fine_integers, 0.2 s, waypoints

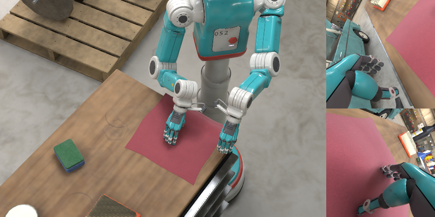R 347 -215 9, 3 -2 -100, 83 -56 3, 63, tips 10 -8 81, 14 69 82, 3 70 83, -8 70 80, -19 69 68. L 437 -83 62, 0 -1 -100, -83 56 -1, 42, tips 10 -5 82, 14 -57 83, 3 -57 83, -8 -57 80, -19 -58 72. Camera 1287 -394 1522, -57 8 -82, 16 99 -1
34749,-21480,867,27494,14604,228,6340,1003,-800,8121,1394,6942,8211,267,6995,8267,-829,7006,8028,-1858,6864,6761,43684,-8341,6206,-14730,27738,-124,4202,1001,-493,8236,1390,-5691,8268,269,-5679,8266,-824,-5745,8044,-1855,-5821,7170

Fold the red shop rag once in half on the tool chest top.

34794,-21460,911,27482,14608,229,6340,1041,-737,8149,1394,6941,8211,259,6984,8273,-830,7005,8029,-1859,6863,6762,43684,-8346,6194,-14734,27745,-114,4240,1013,-446,8227,1386,-5643,8300,272,-5731,8267,-827,-5730,8044,-1854,-5824,7168
